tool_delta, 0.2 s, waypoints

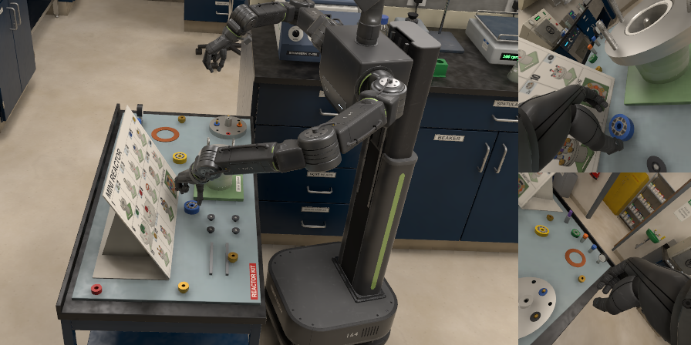R -75 939 1951, -1 100 1, -96 -1 -29, 14, tips 12 26 105, 19 52 106, 5 52 105, -8 34 56, -18 33 50. L -105 1084 1410, 0 100 0, 67 0 -74, 57, tips 13 -4 105, 20 -74 105, 5 -74 105, -8 -34 56, -18 -33 50. Base. Camera 1146, 5 57 82, 100 -8 0

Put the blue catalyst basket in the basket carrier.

R500500500500500500499t500500500i500500500m500500500r500500500l500500500 L501502515500500500501t500500500i500500500m500500500r500500500l501500500
